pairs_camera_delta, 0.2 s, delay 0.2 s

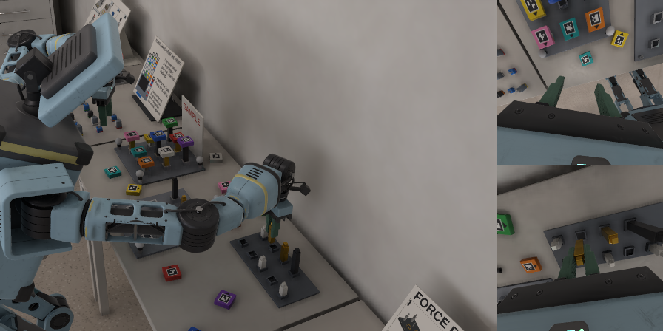R 67 185 1620, -5 84 55, 47 51 -72, 15. L -460 -156 1844, -6 84 54, -3 54 -84, 58. Base. Camera 1114, 6 -83 -55

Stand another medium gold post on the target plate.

R: position x=-74 y=-9 z=-9 rotation rx=+0.0 ry=+0.0 rz=+0.0 grip=-6 | L: position x=+0 y=+0 z=+0 | base forward=+0 left=+0 turn_left=+0.0
